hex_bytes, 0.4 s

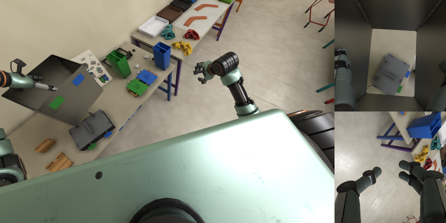R 190 511 477, -15 82 55, -22 -57 79, 32, tips 0 -25 146, 12 24 147, -12 24 146. L -568 449 348, 14 86 49, 94 5 -35, 126, tips 0 93 131, 12 -83 143, -12 -83 144. Base. Camera 922, 0 91 42, 100 0 0

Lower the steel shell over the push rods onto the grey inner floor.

800800800800800800BF48008008008008008008008008006287DC6FA68E811A5E000800800800800800800800800800800800800
